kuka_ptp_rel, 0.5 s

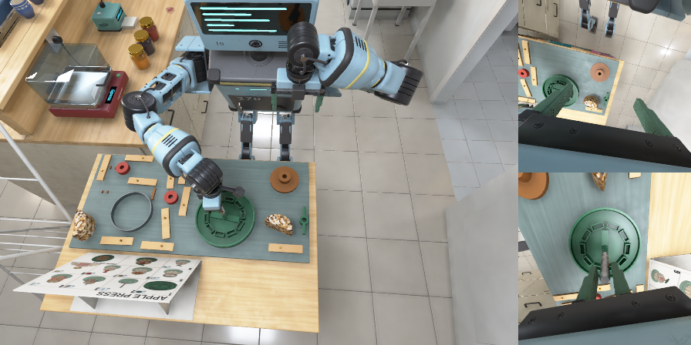R joints 137 20 -103 77 110 -89 138, 569 -108 173, -1 0 -100, 99 10 -1, 25. L joints 151 29 -71 101 131 -116 87, 344 123 396, 0 0 -100, 0 100 0, 110. Torso joints 409. Base. Camera 893 87 1051, -45 -7 -89, -8 100 -4

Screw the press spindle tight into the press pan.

R: PTP_REL {A1 -3.05, A2 0.43, A3 4.75, A4 -0.10, A5 -3.63, A6 -2.80, A7 -52.32}
L: PTP_REL {A1 -0.18, A2 0.04, A3 -0.08, A4 0.14, A5 -0.08, A6 0.12, A7 -0.01}
SET_torso({t1 1.0})
